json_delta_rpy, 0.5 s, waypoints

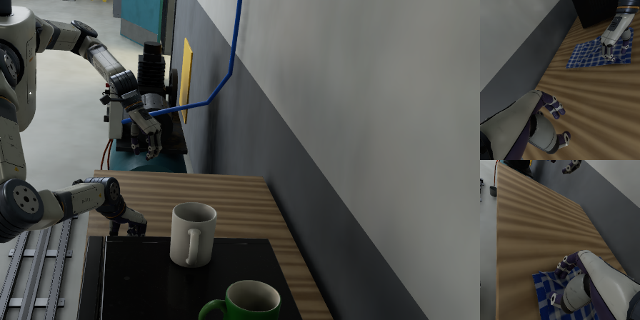R 381 -152 23, 0 0 -100, 71 70 0, 32, tips 15 23 124, 24 70 125, 6 70 125, -10 41 66, -22 39 60. L 434 172 154, 0 1 -100, -76 65 0, 32, tips 15 -23 124, 24 -70 125, 6 -70 125, -10 -40 66, -22 -39 59. Base. Camera 337 -1546 860, 21 90 -38, 98 -18 12

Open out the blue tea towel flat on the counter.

{"right": {"position": {"x": 0.1, "y": 1.0, "z": -5.6}, "thumb": {"thumb_x": 0.2, "thumb_y": -0.7, "thumb_z": 0.7}, "index": {"index_x": 0.1, "index_y": 0.8, "index_z": 0.1}, "middle": {"middle_x": 0.0, "middle_y": 0.1, "middle_z": 0.0}, "ring": {"ring_x": 0.0, "ring_y": 0.1, "ring_z": 0.1}, "little": {"little_x": 0.1, "little_y": 0.0, "little_z": 0.0}}, "left": {"position": {"x": 0.1, "y": 0.0, "z": 0.2}, "thumb": {"thumb_x": 0.0, "thumb_y": 0.1, "thumb_z": 0.1}, "index": {"index_x": 0.0, "index_y": 0.8, "index_z": 0.0}, "middle": {"middle_x": 0.0, "middle_y": 0.6, "middle_z": -0.4}, "ring": {"ring_x": -0.1, "ring_y": -0.1, "ring_z": 0.3}, "little": {"little_x": 0.4, "little_y": -0.2, "little_z": 0.8}}, "base": {"forward": 0.0, "left": 0.4, "turn_left": 0.0}}
